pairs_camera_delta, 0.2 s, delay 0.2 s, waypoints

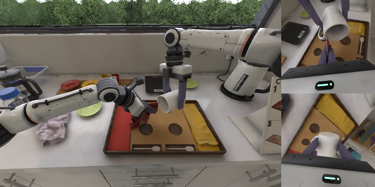R 145 39 493, 9 91 40, 48 31 -82, 76. L 61 79 521, 63 35 70, 46 56 -69, 4. Base. Head -3 39. Camera 464, 0 -78 -63

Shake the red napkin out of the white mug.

R: position x=+15 y=-11 z=+3 rotation rx=+1.4 ry=+2.5 rz=+0.3 grip=-39 | L: position x=-18 y=+12 z=+3 rotation rx=-0.8 ry=-0.8 rz=+0.2 grip=-3 | base forward=+0 left=+0 turn_left=+0.0 | head pan=-0.6 tilt=+0.2
